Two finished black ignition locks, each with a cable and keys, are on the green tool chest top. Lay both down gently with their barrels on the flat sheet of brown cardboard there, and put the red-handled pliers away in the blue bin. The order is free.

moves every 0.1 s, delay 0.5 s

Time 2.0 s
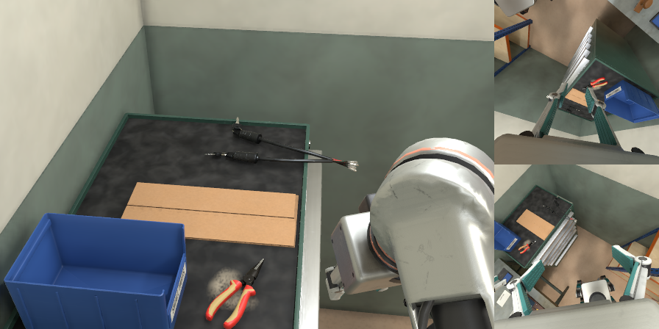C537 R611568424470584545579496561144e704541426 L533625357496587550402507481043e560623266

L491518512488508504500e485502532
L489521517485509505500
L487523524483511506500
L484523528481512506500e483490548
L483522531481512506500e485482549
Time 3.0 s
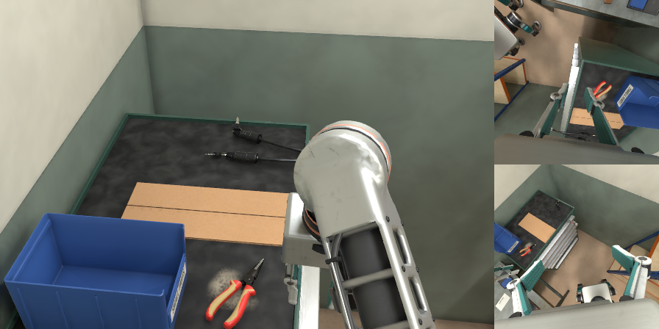C537 R610567424468582547579496561144e704541424 L522645371499597526401495512038e550627288

L481520542481513507500e508471568
L481520544482513507500e513474576
L481519544482513507500e521479578
L482518544482512507500e529488583
L485516539484511507500e533494577
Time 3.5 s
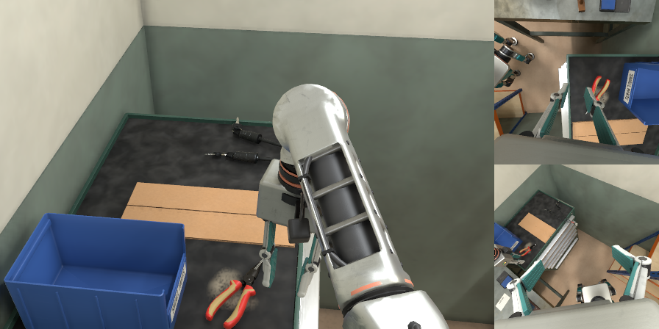C537 R610567423468582547579495561144e704542424 L514655386493600497405494532038e546616312

L489511531488509506500
L494508520492506504500
hold
L499504504499502501500
hold
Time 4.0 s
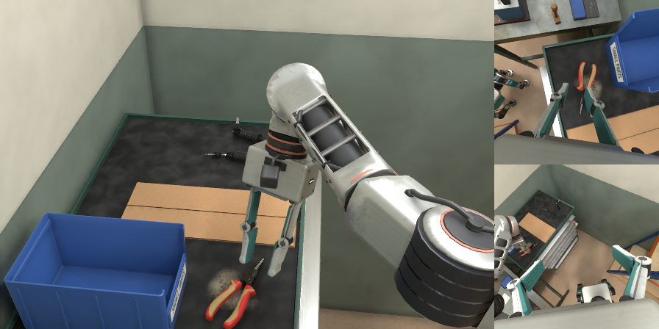C537 R610567423468582547579495561144e704542424 L505664406480593469414499552038e552605346

hold
hold
hold
hold
L500502499
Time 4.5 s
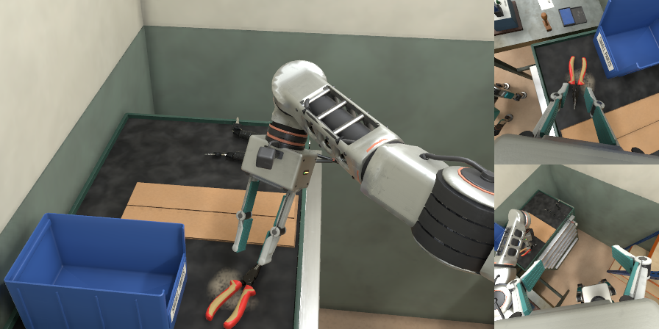C537 R610567423468582547579495561144e704542424 L502666412473588462418500558038e561606364

hold
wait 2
L499507500
L499515500
L498523500
L498526500
